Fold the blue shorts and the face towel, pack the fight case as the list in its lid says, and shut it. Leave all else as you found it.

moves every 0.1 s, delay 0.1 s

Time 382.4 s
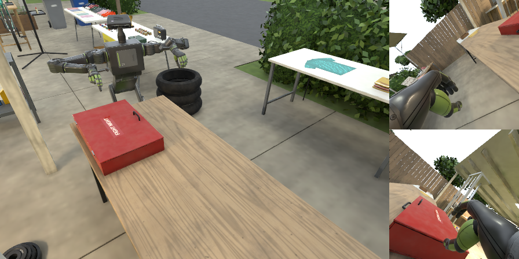C536 R341674621532567433530426440060t515509624i523584625m506584625r490541566l478539559e242658680 L473670707521594473442534574024t515473625i521434625m504434625r488433622l472432610e477654807

hold
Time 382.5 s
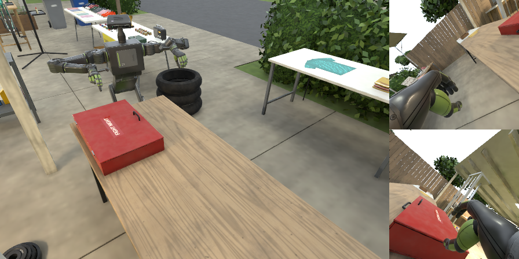C536 R341674621532567433530426440060t515509624i523584625m506584625r490541566l478539559e242658680 L473670707521594473442534574024t515473625i521434625m504434625r488433622l472432610e477654807

done
